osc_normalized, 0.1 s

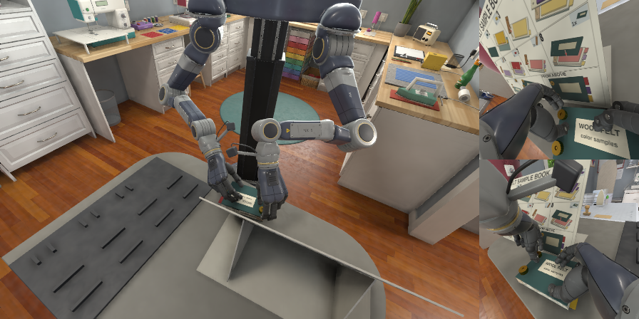R 441 -26 42, 13 70 -71, 99 -5 12, 44, tips 15 18 124, 24 77 125, 6 77 125, -10 40 66, -21 39 59. L 498 55 43, 1 0 -100, -93 -38 -1, 34, tips 15 -22 124, 24 -71 125, 6 -71 125, -10 -41 65, -21 -39 59. Base. Camera 883 -4 597, -73 -5 -69, -13 99 7

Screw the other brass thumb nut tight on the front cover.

[0.000, 0.000, 0.000, 0.000, 0.000, 0.000, 0.42, 0.000, 0.000, 0.000, 0.000, 0.000, 0.000, 0.000, 0.000, 0.000, 0.000, 0.000, 0.000, 0.000, 0.000, 0.000, 0.004, 0.011, -0.005, 0.000, 0.000, 0.000, 0.50, 0.001, -0.051, 0.000, 0.000, 0.050, 0.000, 0.000, 0.060, 0.000, 0.000, 0.000, 0.000, 0.000, 0.000, 0.000, 0.000, 0.000, 0.000]
